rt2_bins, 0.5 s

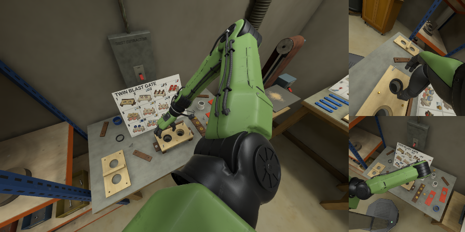R 357 -283 119, 0 0 -100, 36 93 0, 70, tips 15 4 124, 24 89 125, 6 89 126, -10 40 66. Base. Head -49 52. Camera 100 -57 697, 41 -47 -78, -75 -66 0

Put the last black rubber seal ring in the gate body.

0 128 128 128 128 128 128 69 128 128 128 128 128 128 128 128 128 128 128 128 128 128 143 128 128
